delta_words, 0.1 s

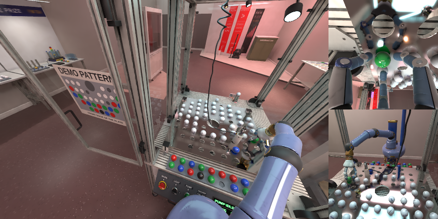R 697 690 508, 15 91 39, -67 -20 71, 55, tips 0 -36 146, 30 17 146, -30 17 146. Base. Head 20 39. Camera 779, 0 63 78, 100 0 0

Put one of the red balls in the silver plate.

R left 12 up 25 near 27 tipnear 1 ccw 2 open 1t500501501i500500500m500500500 B500500500 E499500
